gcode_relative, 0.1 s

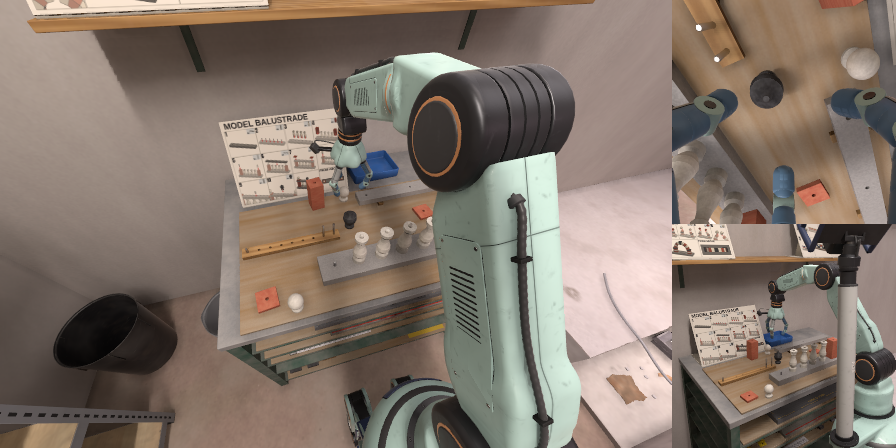R 568 30 187, 6 1 -100, 63 -77 3, 74, tips 0 -45 147, 39 22 147, -39 22 147. Base. Head -14 50. Camera 47 191 646, 62 -16 -77, -24 -97 0

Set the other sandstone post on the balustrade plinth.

G91 G1 X10.5 Y10.9 Z-2.0 A0.4 B0.0 C-3.9 S74.4
